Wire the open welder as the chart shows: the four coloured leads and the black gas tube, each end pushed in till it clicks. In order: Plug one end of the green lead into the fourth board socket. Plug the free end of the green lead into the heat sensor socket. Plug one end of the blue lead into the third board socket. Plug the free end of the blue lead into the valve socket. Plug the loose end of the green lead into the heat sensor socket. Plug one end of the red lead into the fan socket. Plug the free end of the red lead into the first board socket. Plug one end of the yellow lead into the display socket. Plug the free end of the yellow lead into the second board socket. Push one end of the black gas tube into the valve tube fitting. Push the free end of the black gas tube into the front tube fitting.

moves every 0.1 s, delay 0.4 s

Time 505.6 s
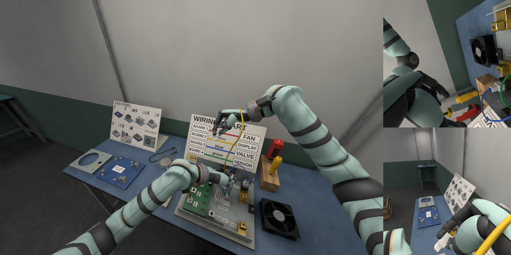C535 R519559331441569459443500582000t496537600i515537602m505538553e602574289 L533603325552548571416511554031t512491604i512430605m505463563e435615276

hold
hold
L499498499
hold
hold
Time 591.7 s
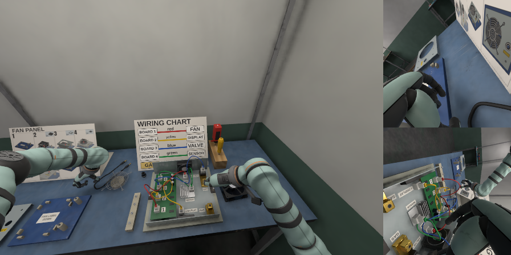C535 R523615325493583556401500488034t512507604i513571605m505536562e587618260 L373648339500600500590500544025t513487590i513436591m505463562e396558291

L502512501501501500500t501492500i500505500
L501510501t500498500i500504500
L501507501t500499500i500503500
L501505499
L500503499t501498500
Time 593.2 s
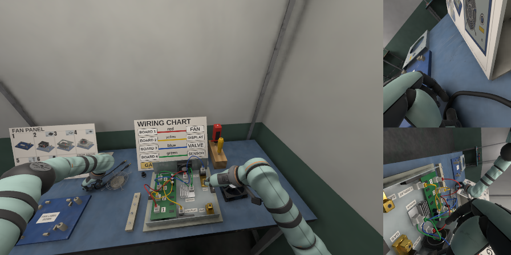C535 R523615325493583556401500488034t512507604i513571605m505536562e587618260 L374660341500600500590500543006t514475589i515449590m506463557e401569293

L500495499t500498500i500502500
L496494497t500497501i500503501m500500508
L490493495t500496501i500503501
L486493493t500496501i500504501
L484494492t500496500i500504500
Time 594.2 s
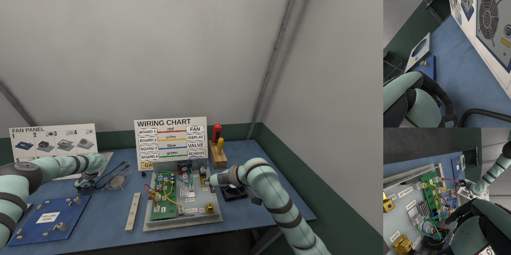C535 R523615325493583556401500488034t512507604i513571605m505536562e587618260 L366656338500600500590500543000t515467591i516456592m506463563e396566290

L479493491
L480492490t500496498m500500497
L481492490m500500497
L481492491
L481492492m500500497e497499497
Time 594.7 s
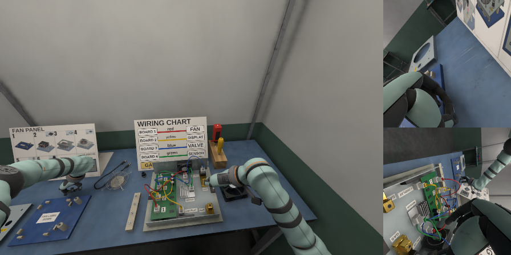C535 R523615325493583556401500488034t512507604i513571605m505536562e587618260 L354654333500600500590500543000t515466590i516458591m506463560e391564286

L484493493
L488494495m500500497
L494496497
L499497498
hold
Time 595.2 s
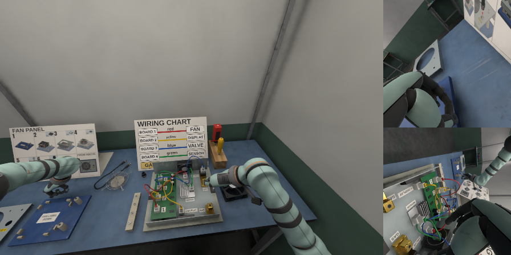C535 R523615325493583556401500488034t512507604i513571605m505536562e587618260 L343651329500600500590500543000t515466590i516458591m506463556e387563282

hold
L512499503500498500500
L524500507500497500500t500498499i500502499m500500502
L532502511500496500500t500503500i499495500m500502503
L537503513500494500500t500501500i499496500m499500505
L540502514500494501500t500507500i499491500m499500503
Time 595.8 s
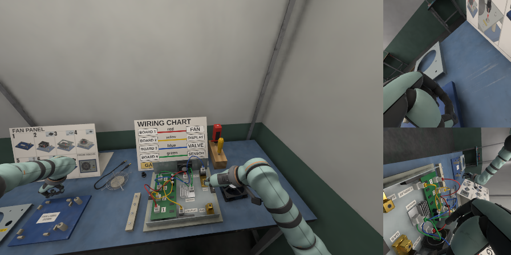C535 R523615325493583556401500488034t512507604i513571605m505536562e587618260 L342650328500600500590500544000t515466590i516458591m506463554e387563282

L539501513500495500500t500502500i499497500m500500502
L534503512500496500500t500507500i499493500m500500502
L529505510500497500500t500507501i499493500
L522507508i499494500m500500502
L515508505t500504500m500500502
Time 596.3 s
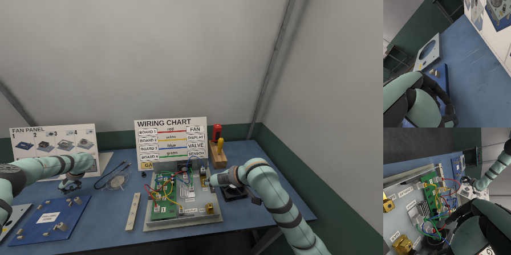C535 R523615325493583556401500488034t512507604i513571605m505536562e587618260 L361652336500600500585500552000t514470590i515451591m505463559e395564289

L510506503
L507504501
L504501500
hold
L501498499
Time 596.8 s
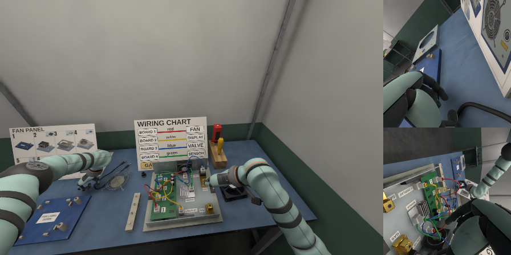C535 R523615325493583556401500488034t512507604i513571605m505536562e587618260 L373657341500600500583500555011t514477591i514444592m505464562e402569294

hold
hold
L501501499500499500500
L501503499
L501502499
L502501499
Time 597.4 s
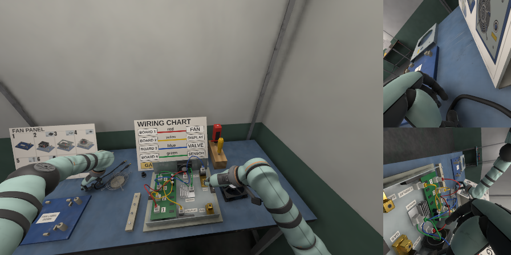C535 R523615325493583556401500488034t512507604i513571605m505536562e587618260 L374658341500600500584500555012t514478590i514444592m505464562e403570294

L501500499
L501500499
hold
hold
L501501499500501500500
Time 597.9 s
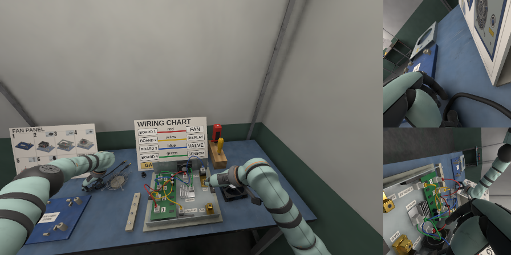C535 R523615325493583556401500488034t512507604i513571605m505536562e587618260 L374660342500600500583500556012t514478590i514443591m505464562e405573294

L501502499
Li500501501
Lt500500501
Lt500495500i500504501
hold
hold
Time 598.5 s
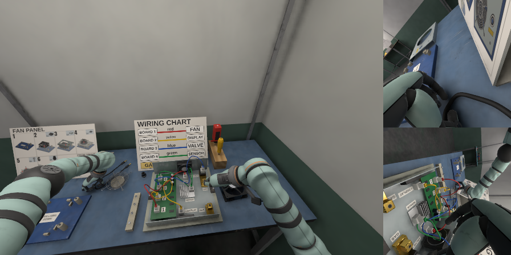C535 R523615325493583556401500488034t512507604i513571605m505536562e586618260 L374660342499600500583500555012t514478590i514443591m505464562e405573295

Li500505500
hold
hold
Lt500499501i500504501
L501501499500501499500
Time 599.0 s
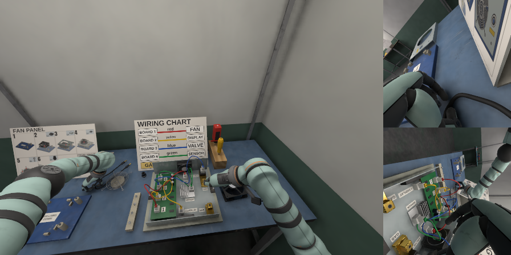C535 R523615325493583556401500488034t512507604i513571605m505536562e587618260 L374660342499600500583501555006t514473590i515445591m505464562e405573295

Lt500498501i500504501
L501501499500500499500i500504501
Lt500497500i500505501
Lt501497500
L502502500t501496500i501505500
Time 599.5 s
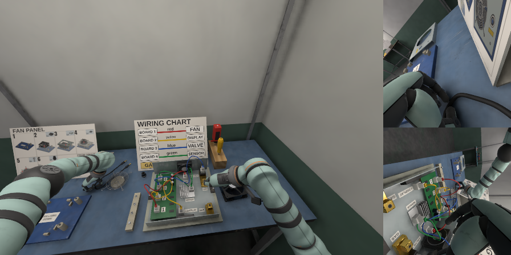C535 R523615325493583556401500488034t512507604i513571605m505536562e586618260 L374660342500600500584500555003t514472591i515449591m505464562e404573295

Lt500496500i500505500
Lt500496500i501505500
Lt500496499
Lt501500499i501506499
Lt500498498i500503498
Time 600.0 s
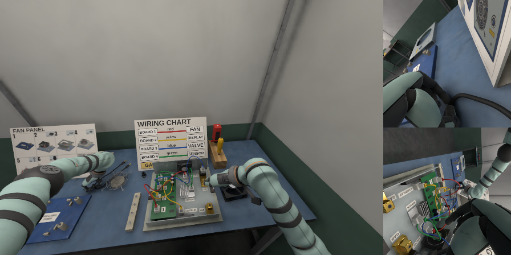C535 R523615325493583556401500488034t512507604i513571605m505536562e587618260 L374660342500600500584500555000t514469591i515453592m505464562e404573295

Lt501495497i501505497m500500498
L503501499t501492496i501507496m500500497
L503500499i501507497
L500497499m500500497
L498494497
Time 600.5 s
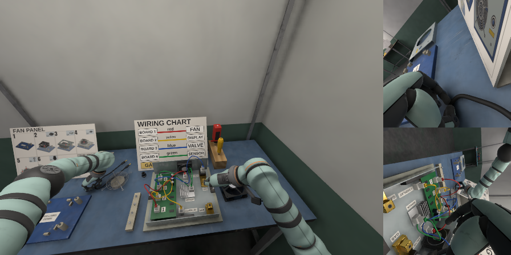C535 R523615325493583556401500488034t512507604i513571605m505536562e587618260 L374660342500600500584500555000t514469590i516453591m505464562e405573295

Lm500500497
hold
Lm500500497
hold
L500497499m500500498
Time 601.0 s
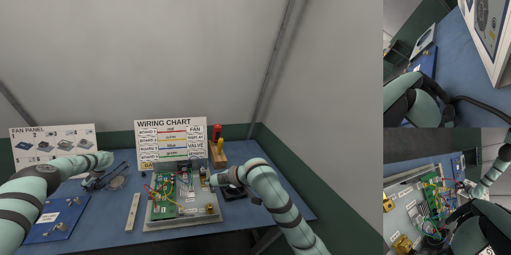C535 R523615325493583556401500488034t512507604i513571605m505536562e587618260 L373659341500600500584500555000t514468591i516454592m505464557e403571294

L497497497m500499498
L492497496e499499500
L487497494e498499499
L484496493
L482495491
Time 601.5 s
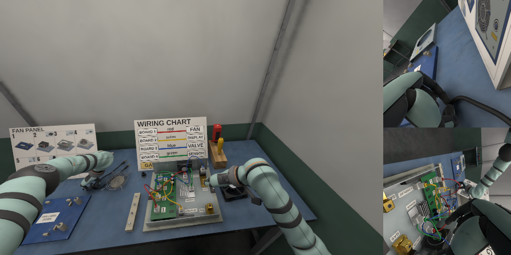C535 R523615325493583556401500488034t512507604i513571605m505536562e587618260 L373658341500600500584500555000t514468591i516454592m505463554e402571293

L481494490
L480493490
L480493491
L480493490
L482493490
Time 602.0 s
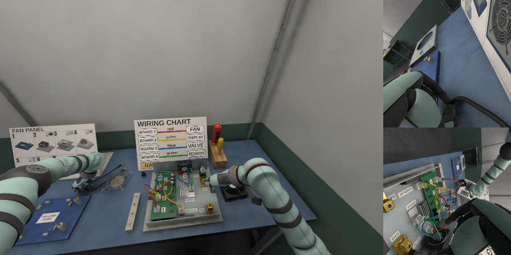C535 R523615325493583556401500488034t512507604i513571605m505536562e587618260 L363657337501600500584499555000t514468591i516454592m505463553e399569291

L482493490
L481493491
L480492491
L481492490
L483493492
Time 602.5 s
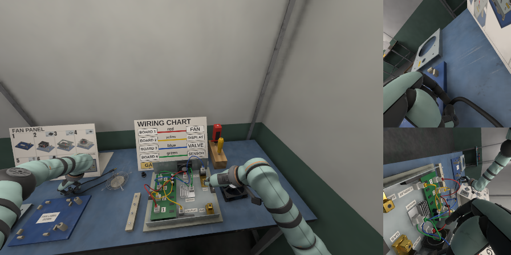C535 R523615325493583556401500488034t512507604i513571605m505536562e587618260 L352654333501600500584499555000t514468591i516454592m505463553e393568287

L487494494
L493496495
L498497497
L500497499
hold
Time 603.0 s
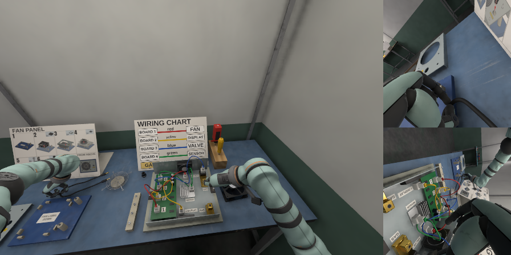C535 R523615325493583556401500488034t512507604i513571605m505536562e587618260 L342652329501600500584499555000t514468591i516454592m505463553e390568284

hold
hold
hold
hold
L502498498
hold
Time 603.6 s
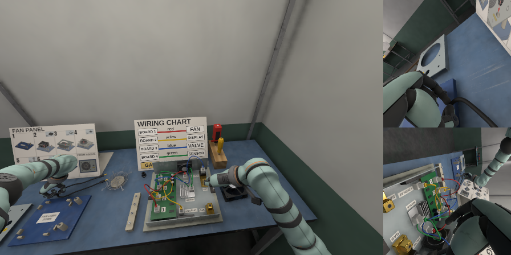C535 R523615325493583556401500488034t512507604i513571605m505536562e587618260 L341651328501600500584500555000t514468591i516454592m505463553e390568284

hold
L501487499
L501476500
L502467500
L503462501e493472497
L505460503e496472498
L509460505
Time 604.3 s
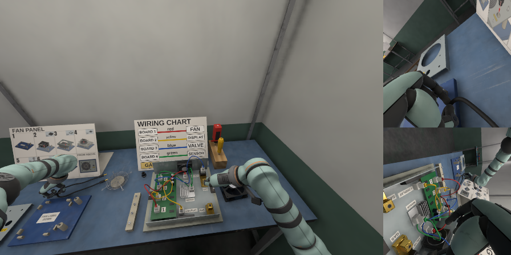C535 R523615325493583556401500488034t512507604i513571605m505536562e587618260 L341648328500600500584500555000t514468591i516454592m505463553e388563283

L514460509
L518460513
L519461515
L519462515
L519460514
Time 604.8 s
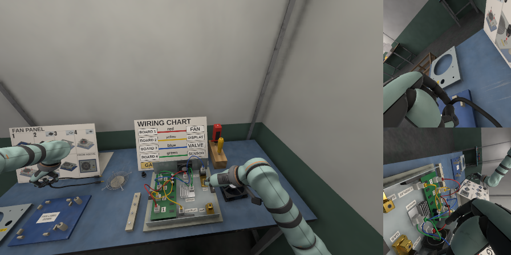C535 R523615325493583556401500488034t512507604i513571605m505536562e587618260 L344628331500600500584500555000t514468591i516454592m505463553e385547280

L519457513
L519454511
L520453510500501500500
L523456508499504500500
L527460505499507500500
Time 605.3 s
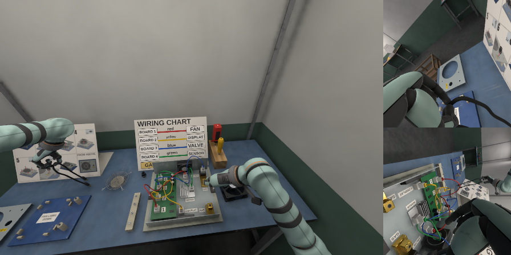C535 R523615325493583556401500488034t512507604i513571605m505536562e587618260 L354606339500600500584499555000t514468591i516454592m505463553e388537282

L532466502499511500500
L536471500498514499500
L538475498498516499500
L539477498498517499500
L540479497498517499500
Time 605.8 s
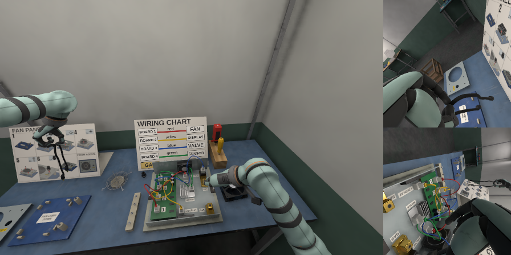C535 R523615325493583556401500488034t512507604i513571605m505536562e587618260 L367583344500600500588500548000t514468591i516454592m505463553e391526281

L541481497498518499500
L541482497498518499500
L542483497498518499500
L542485498498518499500
L541487499498518499500
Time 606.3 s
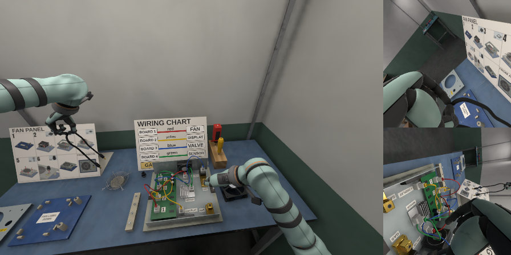C535 R523615325493583556401500488034t512507604i513571605m505536562e587618260 L388571344500600497598500518000t514468591i516454592m505463553e392518277

L542487499499518499500
L542488498499519499500
L542488498499519499500
L543488499499518499500
L543490499500518499500
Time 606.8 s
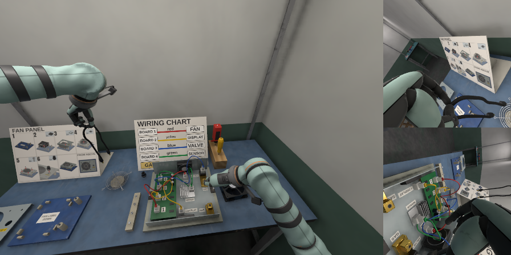C535 R523615325493583556401500488034t512507604i513571605m505536562e587618260 L410563344499600493598499482000t514468591i516454592m505463553e396513278

L543491498500518499500
L543493497500518499500
L543495497500518499500
L544496497500519499500
L543496498501519499500
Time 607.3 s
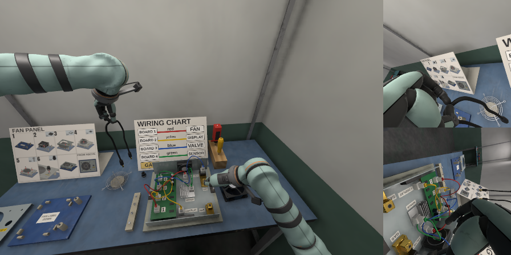C535 R523615325493583556401500488034t512507604i513571605m505536562e587618260 L434558344497600493586499449000t514468591i516454592m505463553e403510282

L542497498501518498500
L543499498501518498500
L543501497501518498500e516510515
L543503496501518497500e515514516
L542505496502518497500
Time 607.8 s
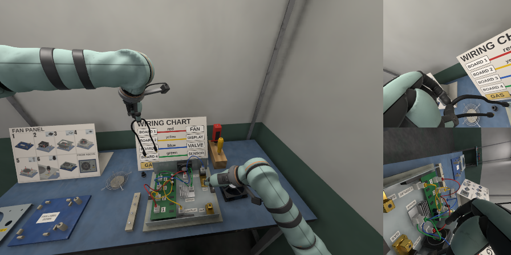C535 R523615325493583556401500488034t512507604i513571605m505536562e587618260 L458556343496600494562498422000t514468591i516454592m505463553e411509288

L542506496502517497500
L541508497502515497500
L539509499502513498500
L537508501501510498500
L536507501501507498500
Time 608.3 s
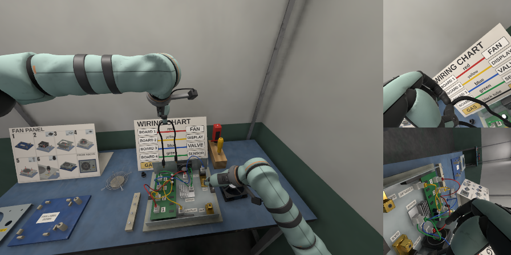C535 R523615325493583556401500488034t512507604i513571605m505536562e587618260 L482558342498600498532499405000t514468591i516454592m505463553e421514296

L534506502
L531505502
L526506502
L522509503
L517512502
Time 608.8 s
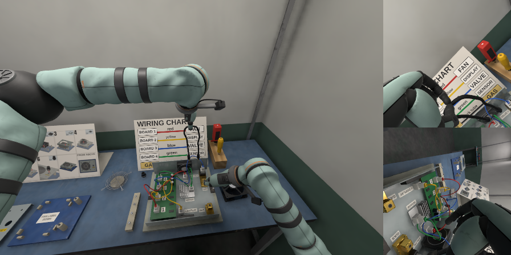C535 R523615325493583556401500488034t512507604i513571605m505536562e586618260 L503563343500600500513500401000t514468591i516454592m505463553e435519301

L513515501
L508517500
L505518499
L504519499
L504519500e504517505
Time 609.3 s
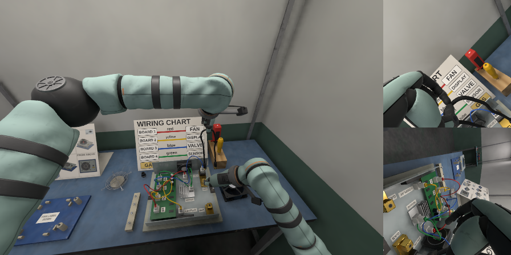C535 R523615325493583556401500488034t512507604i513571605m505536562e586618260 L516569344500600500513500401000t515468591i516454592m505463553e447523304

L503517500
L502513499
L500507498
hold
hold
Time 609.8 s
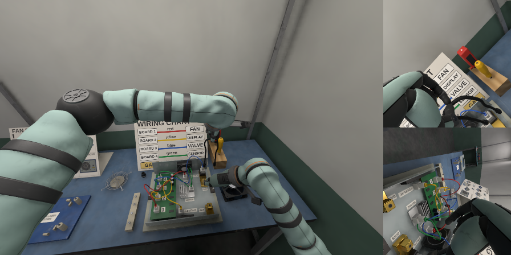C535 R523615325493583556401500488034t512507604i513571605m505536562e586618260 L520580345501600500513500401000t515468591i516454592m505463553e449530306

hold
hold
hold
L498498499
L497498499
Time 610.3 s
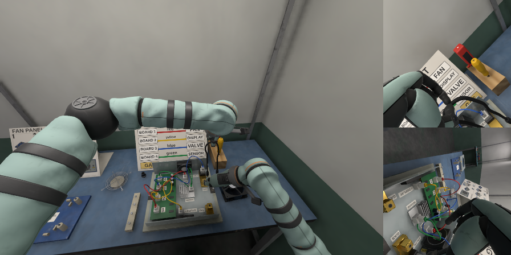C535 R523615325493583556401500488034t512507604i513571605m505536562e586618260 L520583345501600500513500401000t515468591i516454592m505463553e450531306

hold
hold
hold
hold
hold
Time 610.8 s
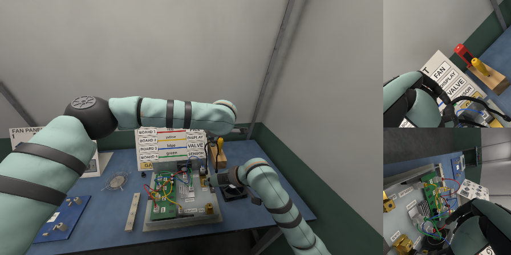C535 R523615325493583556401500488034t512507604i513571605m505536562e586618260 L520583345501600500513500401000t515468591i516454592m505463553e449531306

hold
hold
R495502510507500500500t501502500i500499500
R491506520514500501500t501508500i501493500
R490506523516500501500t500503500i500497500
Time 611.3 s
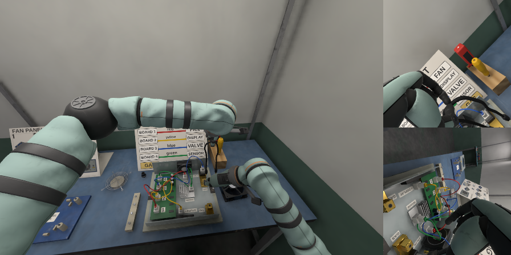C535 R523615325493583556401500488034t512507604i513571605m505536562e586618260 L520583345501600500513500401000t515468591i516454592m505463553e449531306

R490506522515501500500t500505500i500495500
R494503513510501500500t500504500i500495500
Ri500495500
R499498499t500504500
Rt500509499i500491499m500500499
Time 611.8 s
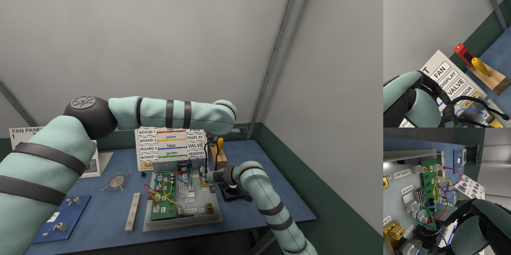C535 R519618335493569572401501489027t513512604i513566605m505536562e579622257 L520583345501600500513500401000t515468591i516454592m505463553e449531306

R499499500t500501500i500499500m500500501
R499502503t500503500i500496500m500501500
R498504506t500499501i500502501m500500501 L499499499
R498506509t500502500i500497500e494501503
R498507510501499500500t500501500i499500500
